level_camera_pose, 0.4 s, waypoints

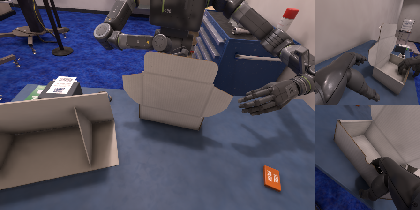R 73 484 581, 0 100 4, 15 4 -99, 58, tips 15 11 124, 21 84 126, 4 83 126, -13 84 122, -27 85 109. L 334 344 423, -66 68 33, 63 26 73, 96, tips 15 12 123, 21 -106 124, 4 -106 125, -13 -107 122, -28 -105 102. Base. Camera 503, 5 69 72, 100 -8 0
R518621395500600504515504401058t500500500i500500500m500500500r500500500l500500500 L583586356434568533563526573096t500500500i500500500m500500500r500500500l500500500 B500500500

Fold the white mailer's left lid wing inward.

R518624396499600507515507401059m500503501r500501500l500501500 L580588352435568532563525574096m500501500
